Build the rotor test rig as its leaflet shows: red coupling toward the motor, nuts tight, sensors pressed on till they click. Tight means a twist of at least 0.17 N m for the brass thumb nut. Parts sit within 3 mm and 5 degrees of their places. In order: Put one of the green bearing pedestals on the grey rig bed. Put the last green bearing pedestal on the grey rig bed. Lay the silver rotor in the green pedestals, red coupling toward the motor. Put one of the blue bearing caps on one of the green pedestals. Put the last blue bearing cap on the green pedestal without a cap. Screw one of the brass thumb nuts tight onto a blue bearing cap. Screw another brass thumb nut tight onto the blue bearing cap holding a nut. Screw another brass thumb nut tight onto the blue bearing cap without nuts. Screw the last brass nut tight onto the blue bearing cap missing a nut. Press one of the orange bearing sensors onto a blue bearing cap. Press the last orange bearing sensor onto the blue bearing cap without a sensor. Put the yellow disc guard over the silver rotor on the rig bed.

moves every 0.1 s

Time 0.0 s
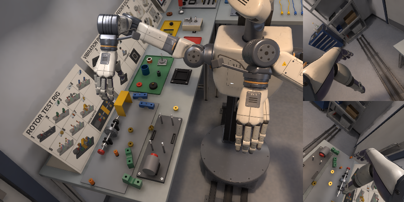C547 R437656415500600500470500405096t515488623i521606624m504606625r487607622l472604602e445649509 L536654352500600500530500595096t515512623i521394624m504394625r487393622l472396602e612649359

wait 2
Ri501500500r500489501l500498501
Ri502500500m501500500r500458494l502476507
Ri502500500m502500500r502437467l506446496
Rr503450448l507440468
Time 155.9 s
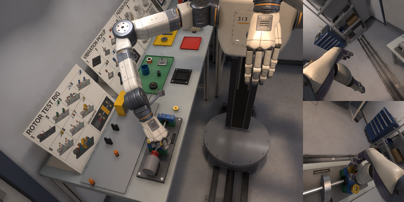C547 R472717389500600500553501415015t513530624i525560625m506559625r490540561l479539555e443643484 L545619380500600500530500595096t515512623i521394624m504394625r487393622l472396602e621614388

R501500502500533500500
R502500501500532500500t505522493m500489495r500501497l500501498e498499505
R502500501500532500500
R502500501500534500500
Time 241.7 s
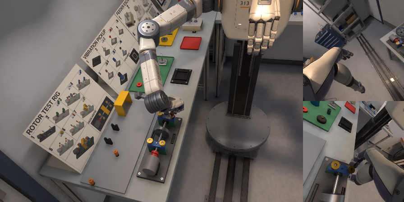C547 R484716425500600500554500584021t515528624i524564626m506565625r490541565l479540559e469645478 L554618410500600500530500595096t515512623i521394624m504394625r487393622l472396602e631613416

R499500500500520500500t500499500i500501500m500496500
R499500500500528499500m500496501
R500500500500543500500m500496501e482499526
R500500500500555500500t501502500i500498500m500500499
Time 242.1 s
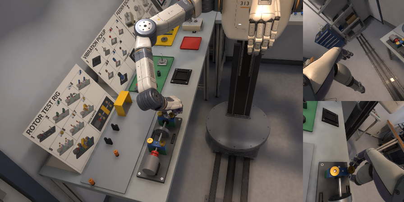C547 R484716425500600500582500557020t514527625i524565626m506561626r490541565l479540559e464645483 L554619409500600500530500595096t515512623i521394624m504394625r487393622l472396602e631613416

R499500500499562500500t501511497i499494498m500496497r500500499l500500499
R499500501499564499500t502520495i499490497m500492496r500500497l500500497e473497557
R499499501499565500500t503524492i498489496m499490496
R500499501499562500500t505522493r500500497e483488552 Le500500500
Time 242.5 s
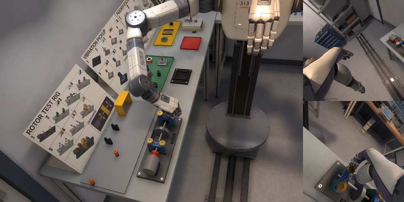C547 R483716424499600501597501474015t512531624i524562625m506560625r490541563l479540557e455644504 L554619410500600500530500595096t515512623i521394624m504394625r487393622l472396602e631613416

R501499501499553499500i498488497m499490496r500500497l501501498
R502498501499544499500i498488496l501501498e494485529 Le499500500
R501499501499538500500r500500497l500501498
R502499501499535500500
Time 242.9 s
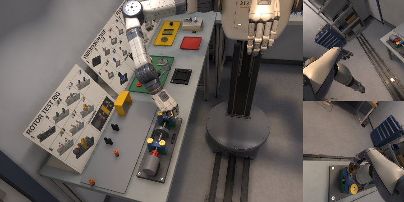C547 R483716425500600501561501420015t512531624i523562625m505559625r490541560l479541554e452638516 L554619409500600500530500595096t515512623i521394624m504394625r487393622l472396602e631613416

R502499501499532500500t506522492r500501497l500500498
R502499501500531500500
R502499501500530500500t507522492l500501498
R503499501500531500500
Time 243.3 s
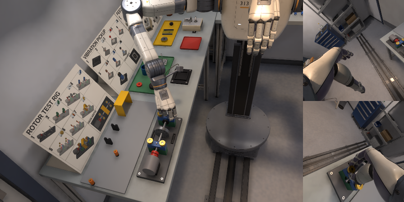C547 R483716425500600501521501402014t512531624i523562625m505559625r490542557l479541552e451635519 L554619409500600500530500595096t515512623i521394624m504394625r487393622l472396602e631613416

R503500500500533501500r499501499
R503499500500536501500
R503499500500539501500
R503500499500548501500
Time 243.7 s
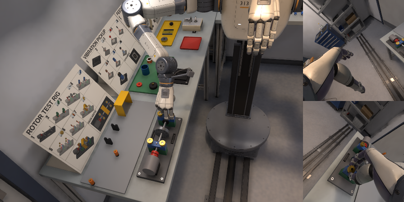C547 R483716425500600501472501404014t513531624i523563625m505559625r490542556l478542552e452637517 L554618410500600500530500595096t515512623i521394624m504394625r487393622l472396602e631613416

R503500499500556501500
R503499498500563501500e516503445
R503499498500564501500
R503499498500565501500e524506444
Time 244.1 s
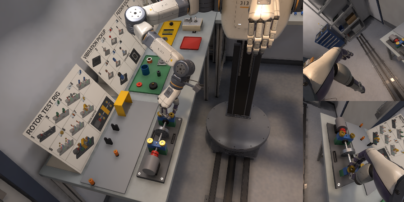C547 R483716425501600500411501455015t513531624i523562625m505559625r490542556l478542552e457640498 L554618410500600500530500595096t515512623i521394624m504394625r487393622l472396602e631613416

R502500498500563501500
R502499497501555501500
R502499497501545500500e519509470
R501499497501528500500
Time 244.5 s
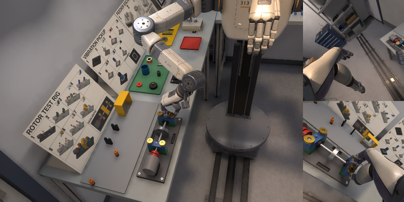C547 R483716425500600500405500530014t513532624i523563625m505559625r490542556l478542552e465644483 L554618410500600500530500595096t515512623i521394624m504394625r487393622l472396602e631613416

hold
hold
hold
R500498498500498500500t505517494i499489496m500493497
